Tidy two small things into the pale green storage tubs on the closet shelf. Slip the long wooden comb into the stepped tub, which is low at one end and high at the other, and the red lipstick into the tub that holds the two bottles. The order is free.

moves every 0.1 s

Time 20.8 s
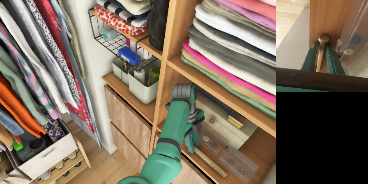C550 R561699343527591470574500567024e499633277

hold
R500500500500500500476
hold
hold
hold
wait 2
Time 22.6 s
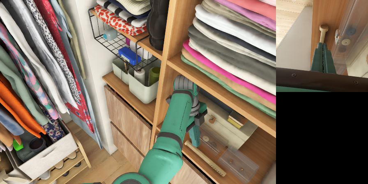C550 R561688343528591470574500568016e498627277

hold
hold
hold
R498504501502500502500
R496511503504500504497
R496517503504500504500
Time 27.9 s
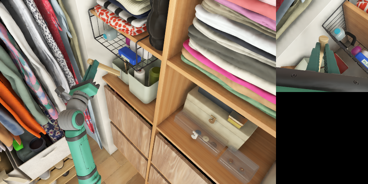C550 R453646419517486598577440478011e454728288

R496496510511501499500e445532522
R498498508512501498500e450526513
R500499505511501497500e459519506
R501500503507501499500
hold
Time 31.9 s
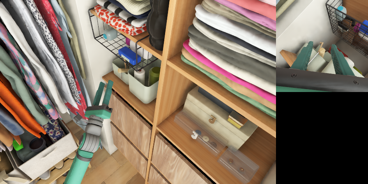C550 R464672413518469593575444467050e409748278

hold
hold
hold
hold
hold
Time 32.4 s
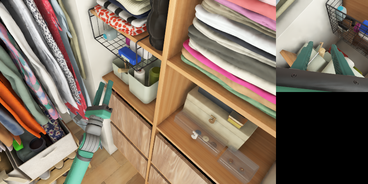C550 R464672413518469593576444467050e409748278

hold
hold
hold
hold
hold
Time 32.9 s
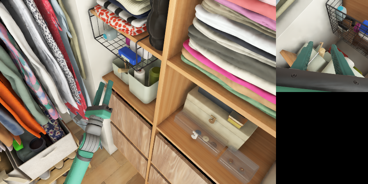C550 R464672413518469593576444467050e409748278

done
